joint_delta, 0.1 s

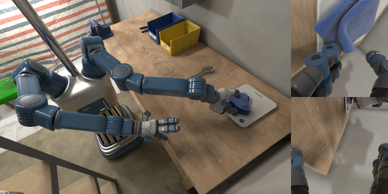R joints -6 82 40 65 132 3 162, 633 290 87, 48 82 -32, 16 28 95, 115, tips 0 -71 116, 15 71 117, -15 70 117. L joints 5 90 -113 44 -99 -42 56, 670 593 70, 38 67 -64, -30 74 60, 38, tips 0 54 116, 15 -6 119, -15 -7 119. Torso joints 164. Camera 825 170 642, -58 18 -80, 47 87 -14

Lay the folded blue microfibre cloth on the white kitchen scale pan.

Rt500500500i500500500m500500500 L506496503497502502494501t500500500i500500500m500500500
